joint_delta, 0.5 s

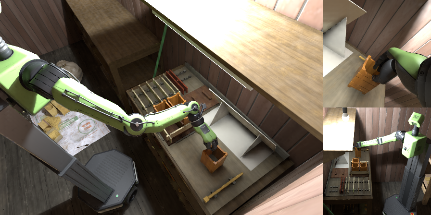R joints 12 52 54 -82 95, 322 -728 170, -12 -21 -97, -41 -88 24, 18, tips 14 30 124, 24 63 126, 6 63 125, -10 40 66. Torso joints 899. Base. Camera -125 -784 1054, 49 35 -80, 50 -86 -8

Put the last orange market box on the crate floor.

R504484460557512501t500500500i499500500m500500500r500500500 B500500500
